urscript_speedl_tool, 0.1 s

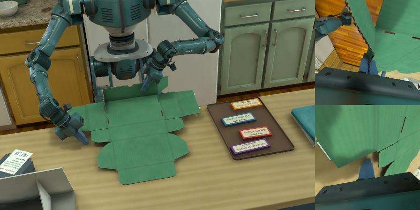R -336 1062 1225, 54 84 1, 83 -53 18, 0. L -103 965 1453, -51 86 -2, 19 9 -98, 2. Base. Camera 1938, -3 59 81, 100 4 0

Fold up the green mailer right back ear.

speedl(in_tool([0.011, 0.063, 0.011, 0.00, 0.00, 0.00]), a=5) # right
rq_move(255) # right
speedl(in_tool([0.000, 0.000, 0.000, 0.00, 0.00, 0.00]), a=5) # left
rq_move(254) # left
set_base([0.000, 0.000, 0.00])
